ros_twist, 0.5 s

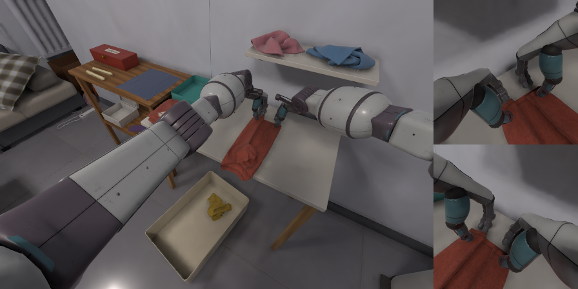R 978 -142 770, -1 23 -97, 99 -15 -4, 28, tips 21 34 153, 30 82 154, 6 82 155. L 1008 -48 772, -13 -18 -97, -87 49 3, 28, tips 21 -34 153, 30 -82 155, 6 -83 155. Base. Head 12 48. Camera 216 16 1381, 65 14 -74, 21 -98 0

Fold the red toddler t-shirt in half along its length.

right_twist: {linear: {x: 0.000, y: 0.001, z: -0.004}, angular: {x: 0.00, y: 0.00, z: 0.00}}
right_gripper: {position: 0.028}
right_thumb: {thumb_x: 0.000, thumb_y: 0.000, thumb_z: 0.000}
right_index: {index_x: 0.000, index_y: 0.000, index_z: 0.000}
right_middle: {middle_x: 0.000, middle_y: 0.000, middle_z: 0.000}
left_twist: {linear: {x: 0.000, y: 0.000, z: -0.006}, angular: {x: 0.00, y: 0.00, z: 0.00}}
left_gripper: {position: 0.028}
left_thumb: {thumb_x: 0.000, thumb_y: 0.000, thumb_z: 0.000}
left_index: {index_x: 0.000, index_y: 0.000, index_z: 0.000}
left_middle: {middle_x: 0.000, middle_y: 0.000, middle_z: 0.000}
cmd_vel: {linear: {x: 0.000, y: 0.000}, angular: {z: 0.000}}
head: {pan: 0.00, tilt: 0.00}
